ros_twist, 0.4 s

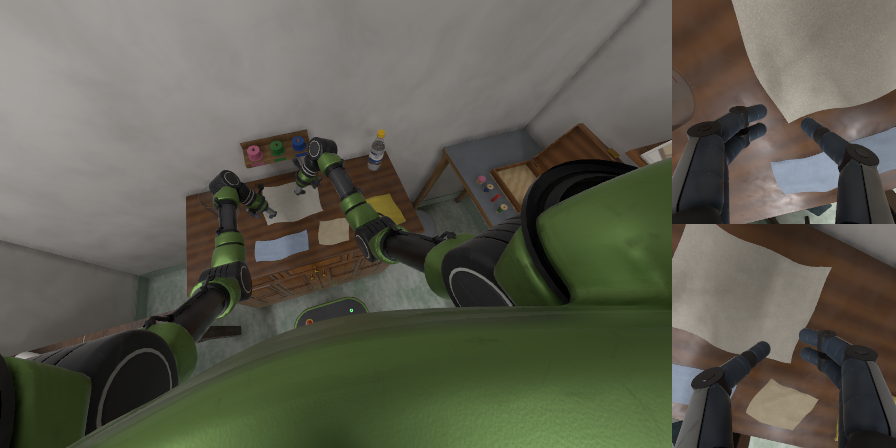R 626 -47 266, 23 3 -97, 43 -90 8, 32, tips 0 -24 145, 12 25 146, -12 26 146. L 586 157 208, 9 0 -100, -48 -88 -4, 37, tips 0 27 145, 12 -27 146, -12 -27 146. Base. Camera 93 -16 1052, 40 -11 -91, -27 -96 0

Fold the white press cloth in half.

right_twist: {linear: {x: -0.053, y: -0.047, z: -0.091}, angular: {x: -0.08, y: 0.20, z: 0.25}}
right_gripper: {position: 0.038}
right_thumb: {thumb_x: 0.000, thumb_y: -0.005, thumb_z: -0.001}
right_index: {index_x: 0.000, index_y: 0.002, index_z: -0.001}
right_middle: {middle_x: 0.000, middle_y: 0.000, middle_z: 0.000}
left_twist: {linear: {x: 0.000, y: 0.000, z: 0.000}, angular: {x: 0.00, y: 0.00, z: 0.00}}
left_gripper: {position: 0.037}
left_thumb: {thumb_x: 0.000, thumb_y: 0.000, thumb_z: 0.000}
left_index: {index_x: 0.000, index_y: 0.000, index_z: 0.000}
left_middle: {middle_x: 0.000, middle_y: 0.000, middle_z: 0.000}
cmd_vel: {linear: {x: 0.000, y: 0.000}, angular: {z: 0.000}}
